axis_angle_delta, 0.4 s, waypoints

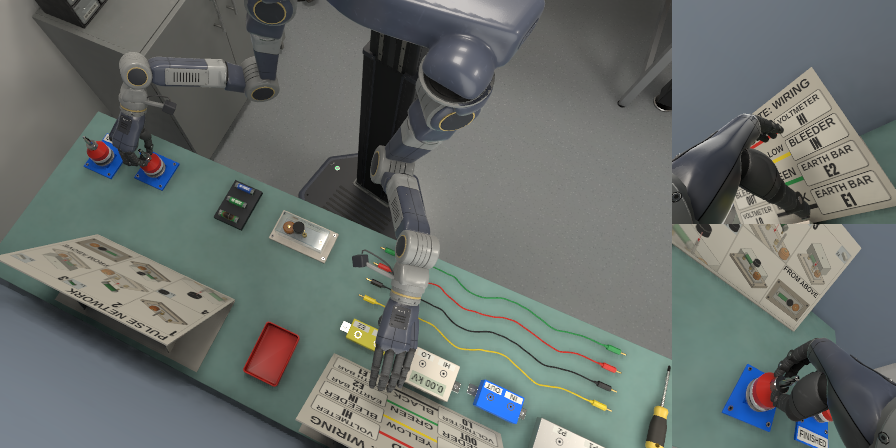R 451 -406 92, 3 0 -100, 99 14 2, 16, tips 16 31 124, 24 61 125, 7 62 125, -10 43 56, -22 42 51. L 505 381 197, 46 19 -87, -80 -33 -50, 96, tips 15 12 123, 21 -106 124, 4 -106 125, -13 -107 122, -28 -104 102. Base. Camera 606 364 1181, -26 -22 -94, -60 80 -2

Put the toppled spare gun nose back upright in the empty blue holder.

right position: 0.0 0.1 -0.1; rotation: 0.01 0.01 -1.00 10.3; gripper: 0.1; thumb: 0.3 2.8 -1.2; index: -0.3 -1.6 -0.6; middle: -0.1 -1.4 -0.7; ring: 0.0 0.0 0.1; little: 0.0 0.0 0.0
left position: 0.0 0.0 0.0; rotation: -0.39 0.92 0.01 0.1; thumb: 0.0 0.0 0.0; middle: 0.0 0.0 0.0
base: 0.0 0.0 0.0
